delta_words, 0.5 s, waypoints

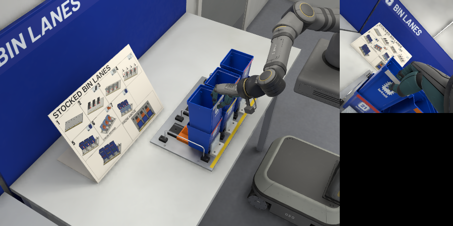R 146 926 882, -24 97 9, -82 -26 51, 0, tips 14 33 104, 18 41 105, 4 42 105. Base. Camera 1159, -1 74 68, 100 1 0

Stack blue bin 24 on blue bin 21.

R right 2 down 10 near 8 tipaway 5 tipleft 2t504526486i497479488m500493496 B500500500
